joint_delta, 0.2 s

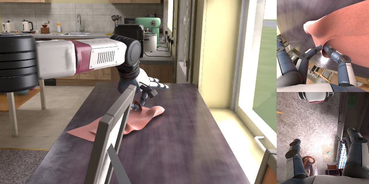R joints 143 -6 53 80 -27 -73 -33, 454 73 1229, 0 0 -100, 0 100 0, 126, tips 0 -75 145, 23 74 147, 0 74 147, -23 74 147. L joints 100 74 -96 77 77 -53 -18, -278 792 1083, -56 15 -82, 50 -73 -47, 2, tips 0 13 145, 23 -103 129, 0 -7 147, -23 -101 130. Torso joints 290. Camera 606 828 1382, -96 -4 -28, -4 100 1

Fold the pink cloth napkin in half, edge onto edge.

L501497501505501502498498t500494500i500499499m500506500r500498499
